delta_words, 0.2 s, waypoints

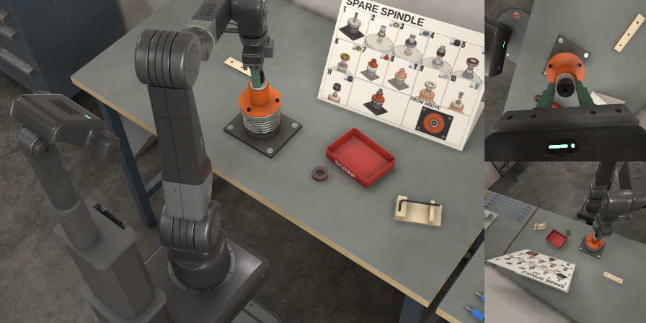R -59 1143 1178, 0 100 0, 12 0 99, 41. Base. Camera 1349, -7 78 62, 100 9 0

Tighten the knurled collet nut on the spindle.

R up 1 near 1 ccw 30 B500500500
